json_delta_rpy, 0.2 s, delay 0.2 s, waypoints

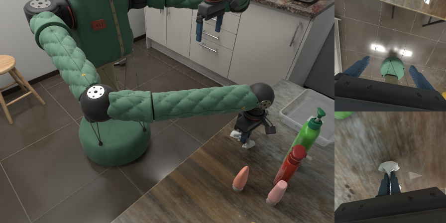R 937 57 773, 0 0 -100, -11 -99 0, 5. L 610 196 1033, 0 0 -100, 0 -100 0, 110. Camera 1149 -548 1461, -52 50 -69, 69 72 0

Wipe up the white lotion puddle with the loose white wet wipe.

{"right": {"position": {"x": 0.9, "y": -18.0, "z": -2.7}, "rotation": {"roll": -0.1, "pitch": 0.4, "yaw": 0.1}, "grip": 0.03}, "left": {"position": {"x": 0.5, "y": -0.3, "z": -0.3}, "rotation": {"roll": 0.1, "pitch": 0.0, "yaw": 0.0}}}
